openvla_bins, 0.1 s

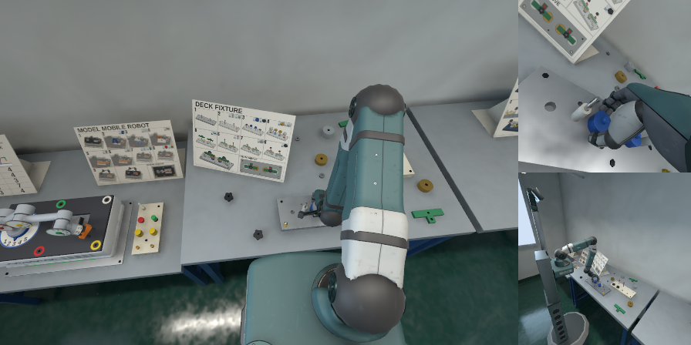R 224 140 979, -1 53 85, 19 -83 53, 44, tips 15 17 124, 24 76 125, 6 76 125. Base. Head 2 58. Camera 947, 0 -53 -85

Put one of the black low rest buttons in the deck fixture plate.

130 123 123 128 129 129 133 128 126 128 128 130 128 128 130 128 128 128 128 128 128
